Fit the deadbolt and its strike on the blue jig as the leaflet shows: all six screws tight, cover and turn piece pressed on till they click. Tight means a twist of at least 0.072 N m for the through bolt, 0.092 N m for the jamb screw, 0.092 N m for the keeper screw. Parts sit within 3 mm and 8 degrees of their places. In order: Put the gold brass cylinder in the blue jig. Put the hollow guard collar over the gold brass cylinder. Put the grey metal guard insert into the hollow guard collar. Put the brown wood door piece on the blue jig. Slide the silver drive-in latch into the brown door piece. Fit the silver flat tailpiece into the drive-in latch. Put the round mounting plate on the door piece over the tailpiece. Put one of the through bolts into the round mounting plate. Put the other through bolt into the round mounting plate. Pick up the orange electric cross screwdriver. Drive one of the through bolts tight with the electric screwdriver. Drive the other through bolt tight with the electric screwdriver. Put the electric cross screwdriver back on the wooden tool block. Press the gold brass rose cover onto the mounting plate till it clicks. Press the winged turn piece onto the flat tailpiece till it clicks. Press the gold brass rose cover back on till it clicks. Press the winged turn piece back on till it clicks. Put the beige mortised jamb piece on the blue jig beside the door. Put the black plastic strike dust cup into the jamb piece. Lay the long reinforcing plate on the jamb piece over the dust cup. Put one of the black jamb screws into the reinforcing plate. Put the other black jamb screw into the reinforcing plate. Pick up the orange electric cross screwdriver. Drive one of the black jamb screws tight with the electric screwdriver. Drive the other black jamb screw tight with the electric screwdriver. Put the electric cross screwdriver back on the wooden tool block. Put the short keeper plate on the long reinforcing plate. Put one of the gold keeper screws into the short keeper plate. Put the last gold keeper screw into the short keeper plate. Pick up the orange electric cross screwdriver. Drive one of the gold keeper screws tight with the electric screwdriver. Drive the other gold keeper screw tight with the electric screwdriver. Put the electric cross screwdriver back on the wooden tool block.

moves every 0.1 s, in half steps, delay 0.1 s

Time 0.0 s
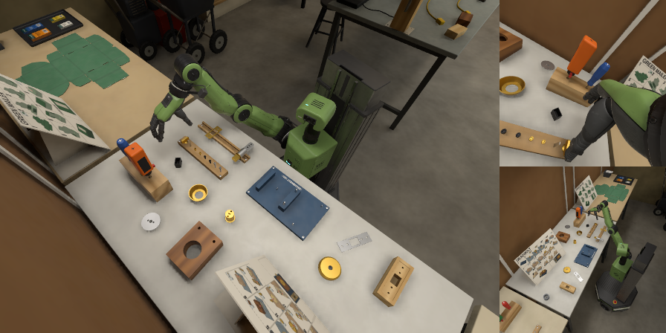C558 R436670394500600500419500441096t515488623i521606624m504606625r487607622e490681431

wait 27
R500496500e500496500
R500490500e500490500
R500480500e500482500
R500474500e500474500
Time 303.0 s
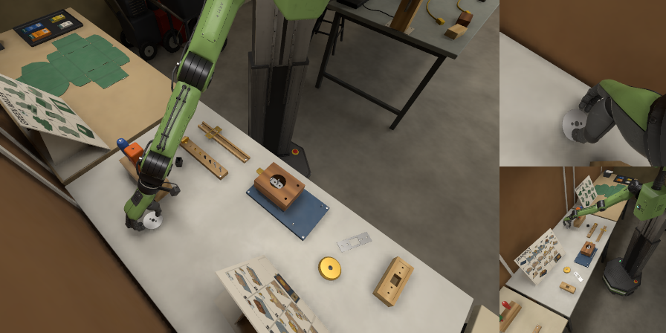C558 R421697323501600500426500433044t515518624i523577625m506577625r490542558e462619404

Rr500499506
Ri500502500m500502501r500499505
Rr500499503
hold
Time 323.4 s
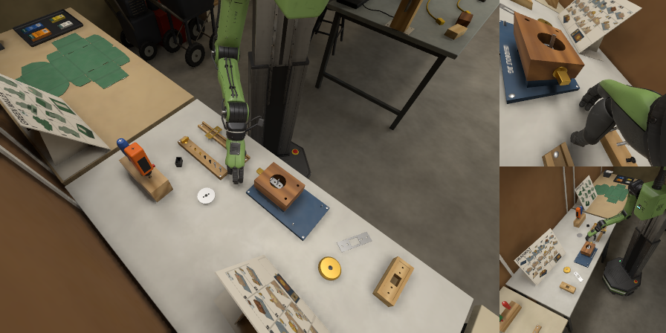C558 R492700372500600498493498400055t515512625i524582626m507582625r490540566e479645469

hold
hold
hold
R498496494t500496500i500504500m499504500
R498490486500502500500t500493500i500507500m499506500
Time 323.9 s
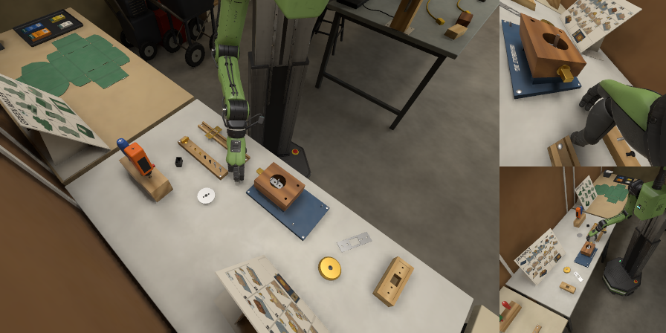C558 R493700373500600498493498400055t515512625i524582626m507582625r490540566e479645470

R493484473500504500500
R490482461500506500500m500503500
R480482452500510500500
R473484448500514500500
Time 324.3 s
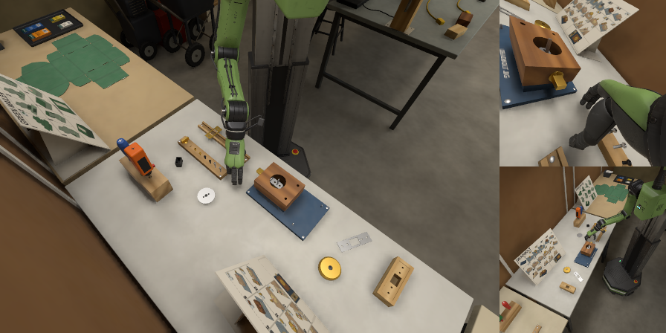C558 R492697368500600498490498401067t515506625i524588626m506588625r490540566e479645465

R462488447500516500500
R455492449500518500500
R448496454500518500500
R441498460501520502500
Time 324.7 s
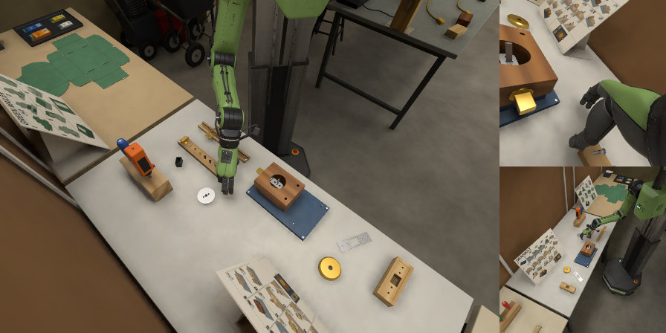C558 R483695356500600499477499403068t515505625i524588626m506588625r490540566e475644452

R437502467501520502500
R437504474500520500500
R441508481498518501500
R446506483498516501500
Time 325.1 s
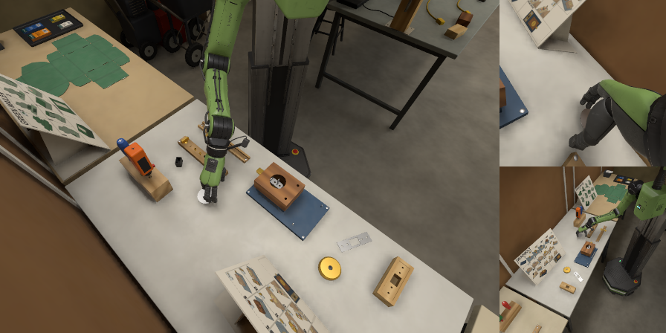C558 R473695350500600499465499406068t515505625i524588626m506588625r490540566e470643446

R461506489500512500500
R475504493500508500500
R487502498
hold
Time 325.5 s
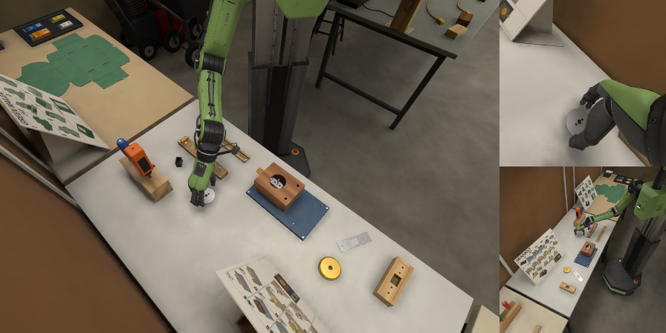C558 R464697347500600499457499410068t515505625i524588626m506588625r490540566e467641443

hold
hold
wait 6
R500506500t500502500i500498500m500498500
R499512498500498500500t500506500m500497500
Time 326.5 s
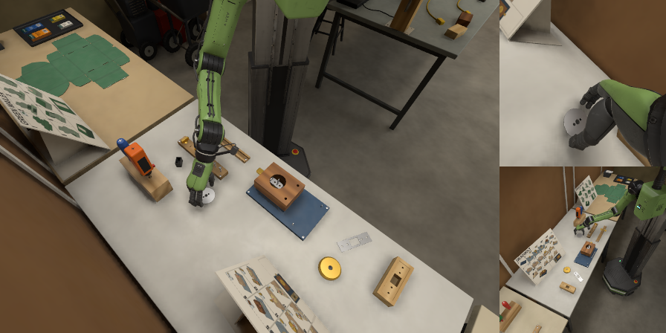C558 R464697347500600498457498410068t515505625i524588626m506588625r490540566e467641443

R501514497t500502500m500498500
R502514499500498500500t500508500i500496500m500495499r500500499
Rt500498500i500499500m500501500r500500501
R500504500
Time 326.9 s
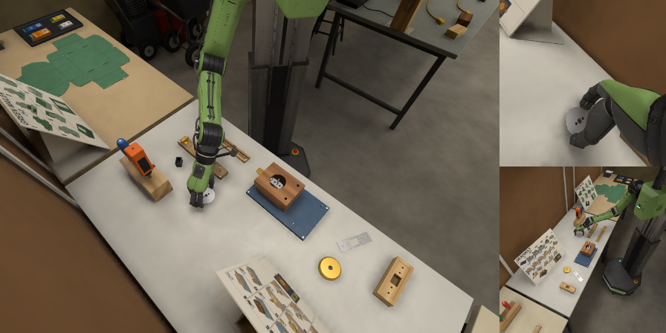C558 R464700347500600499458499409061t515509625i524586626m506585625r490540566e468641443

Ri500502500r500500501
hold
Rt500503500i500496500m500496500
Rt500504500i500496500m500495500
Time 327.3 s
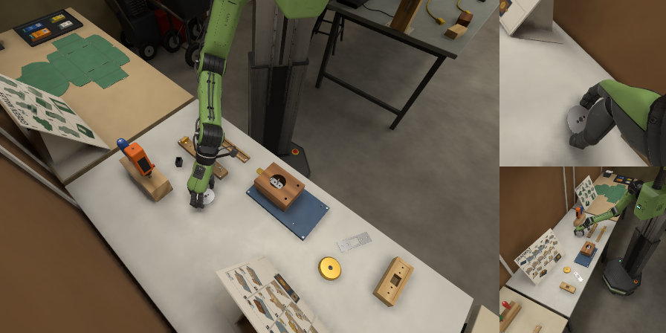C558 R464700347500600498458499409064t515507625i524586626m506587625r490540566e468641443

Ri500496500m500495500
Rt500504500i500496500m500495500
Rt500503500i500499500m500499500r500500499
Rt500505500i500499500m500499500r500500497
Rt500506499i500498499m500498499
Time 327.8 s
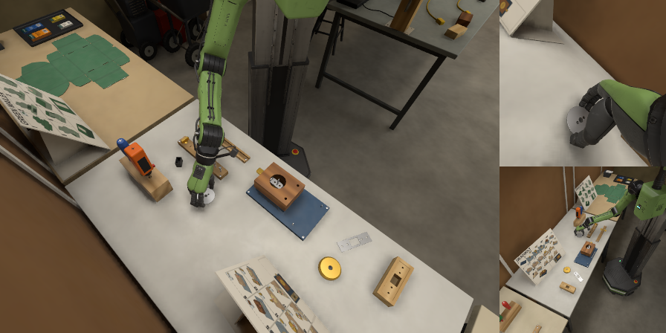C558 R464700347500600498458499409057t515510625i524582626m506582626r490541566e468641443

Rr500500497
Rm500496499r500500497
hold
Rr500501498
hold
R501502502
R501504502
hold
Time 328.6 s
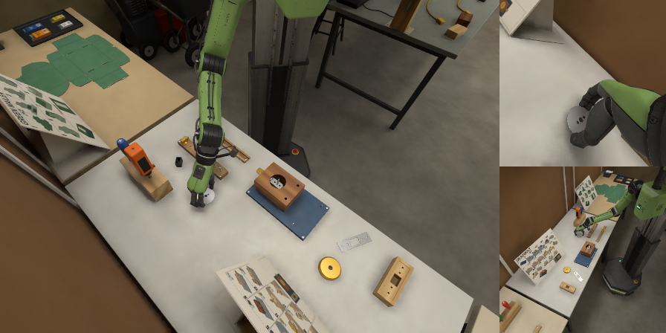C558 R464700347500600498458498409056t515510624i524582625m506582625r490542560e468641443

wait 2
R503498501
R509492501500498500500
R523490505500492500500
R541490510500486500500t501506500i499497500r500500499
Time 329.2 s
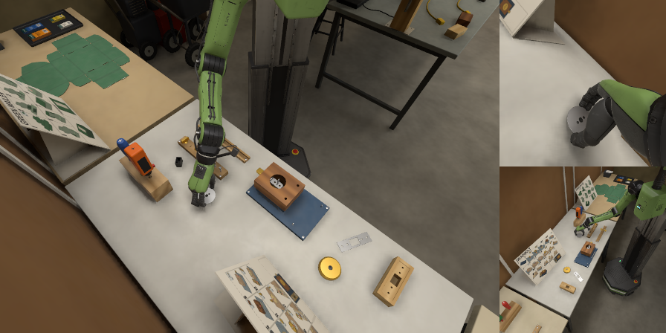C558 R466699347500600498460498408053t515512624i524580625m506581625r490542560e468641443

R557494520500482500500i500497500m500496500
R567494525500478500500t500503500i500497500m500497500
R576496541500476500500t500499501i500500501m500500501r500499506
R576494556500474500500
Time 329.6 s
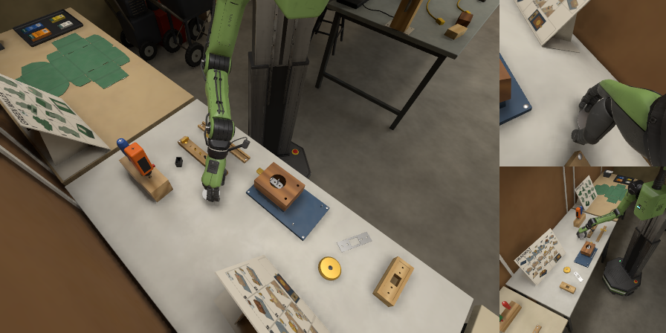C558 R479698353500600498474498403046t515516624i524578625m506578625r490541561e474644450

R574492573500476500500r500499505
R566488582500478500500
R549490589500482500500
R533496592500486500500
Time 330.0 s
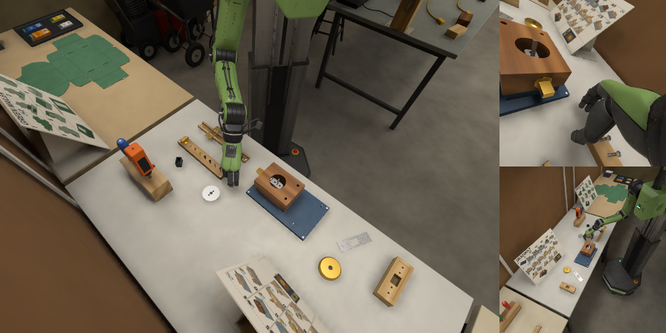C558 R491696369500600498490498401049t515515625i523579626m506579626r490540566e478645466

R521500588502490499500
R514500577502492499500
R509500562500492500500
R507504550500494500500
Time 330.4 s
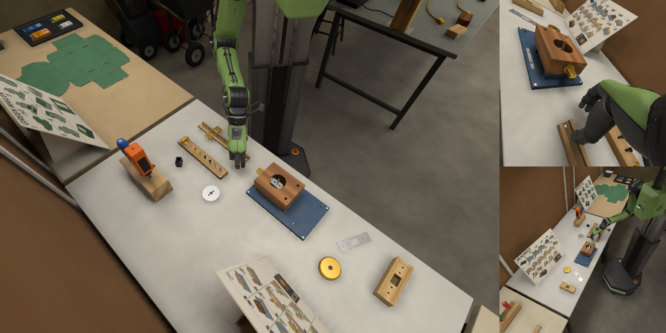C558 R494695385500600498497498400049t515515625i523579626m506579626r490540566e477642482

R506510534
R504512520500498500500
R502510508
hold
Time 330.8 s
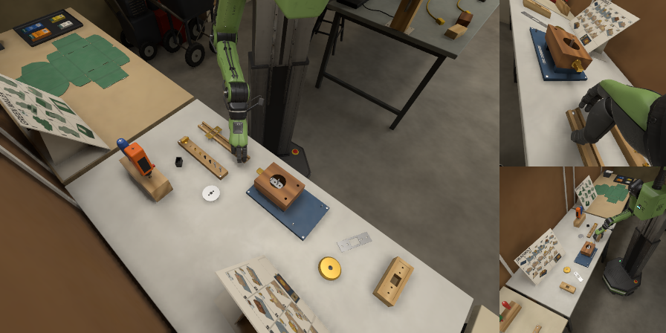C558 R495697390500600498499498400049t515515625i523579626m506579626r490540566e477640486

hold
hold
R501496496502502499500t500492500i500508500m500508500
R498492488503504501500t500489500i500511500m500511500
R497486471502506499500
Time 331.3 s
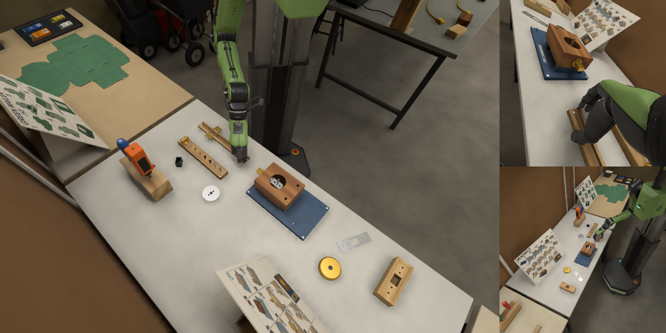C558 R495697390500600499499499400052t515513625i523580626m506580626r490540566e477640486

R495482458502506499500
R494486441500508500500
R490492430500508500500
R487498425500510500500
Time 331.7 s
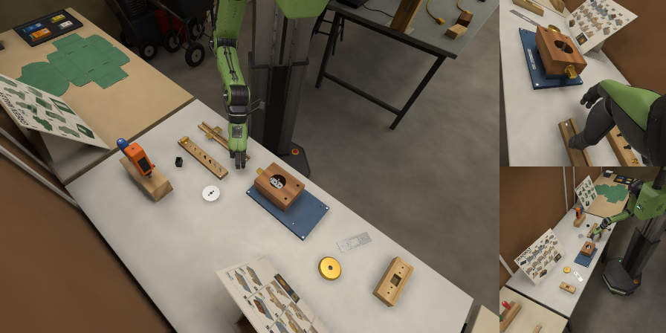C558 R494694380500600500493500400070t515504625i523589626m506589626r490540566e478644474

R482500422500510500500
R474500424500512500500
R464498427500516500500
R452498434500518500500
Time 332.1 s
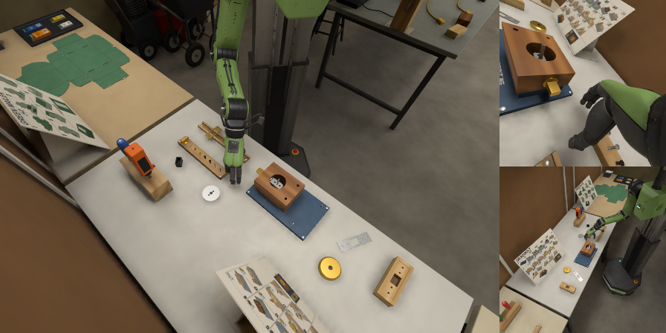C558 R490694364500600500485500401071t515504625i523589626m506589626r490540566e477645459

R443500440498520501500
R436504451500522500500
R434506462500522500500
R436506476500520500500
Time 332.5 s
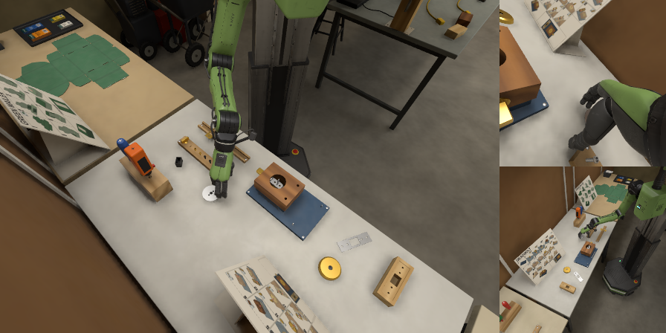C558 R480695354500600500472500404071t515504625i523589626m506589626r490540566e474644450

R446506488498518501500
R458504492498514501500
R472504496500508500500
R485504499
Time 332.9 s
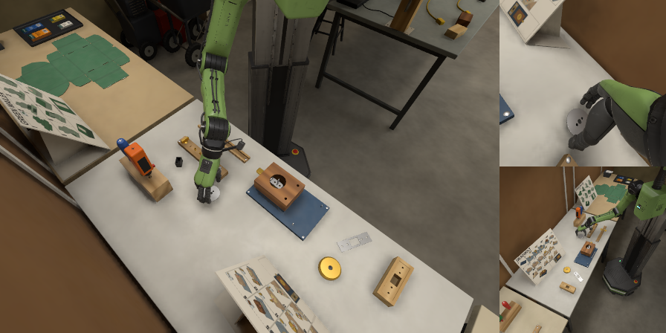C558 R469696350500600500460500408071t515504625i523589626m506589626r490540566e469642446

hold
R500500500500500500500
R500498500
Rr500498500
Rr500500503
hold
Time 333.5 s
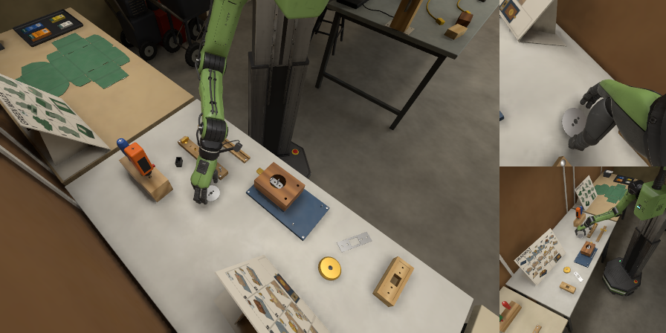C558 R467697349500600500458500409071t515504625i523589626m506589626r490540566e468641445

Rr500500503
Rr500501503
Rr500501503
Rr500501503
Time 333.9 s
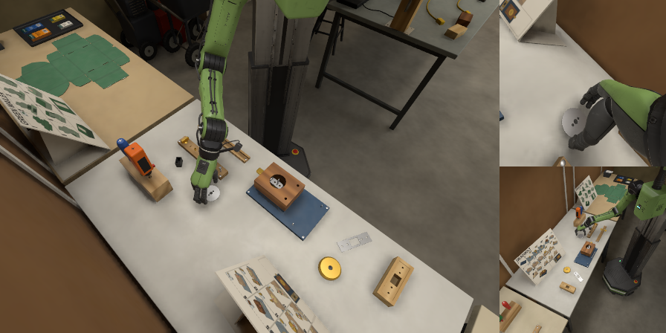C558 R467696349500600500458500409071t515504625i523589626m506589626r490540571e468641445

Rr500501503
Rr500501503
Rr500501503
Rr499501503
Rr499501503
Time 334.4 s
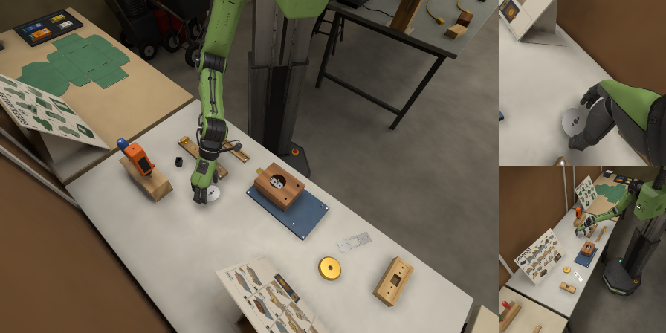C558 R467696349500600500458500409071t515504625i523589626m506589626r489542576e468641445

Rr500501503
hold
Rr500500502
hold
Rr500500502
Rr500500502
Rr500497500
Rr500499501
Rr500500502
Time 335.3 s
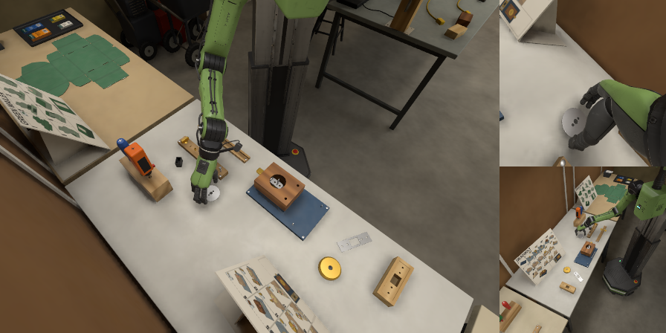C558 R467696349500600500458500409071t515504625i523589626m506589626r489542581e468641445

hold
Rr500500502
Rr500500502
hold
Rr500500502
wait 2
Rr500499501
Rr500499501
Rr500500502
Rr500500502
Rr500500502
Rr500500502
